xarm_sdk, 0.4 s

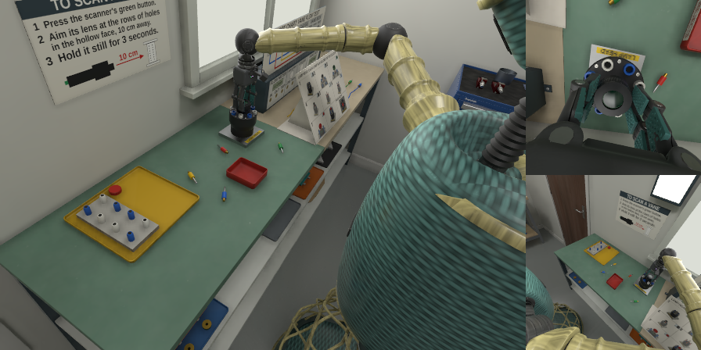R 743 -440 152, 0 -1 -100, 16 99 -1, 52. Camera 214 503 743, 30 -69 -66, -87 -48 10
arm.set_servo_cartesian([742.8, -440.5, 151.8, -179.6, -0.1, 170.9])
arm.set_gripper_position(398)

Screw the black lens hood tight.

arm.set_servo_cartesian([742.3, -440.0, 151.2, -179.6, -0.2, 127.0])
arm.set_gripper_position(356)
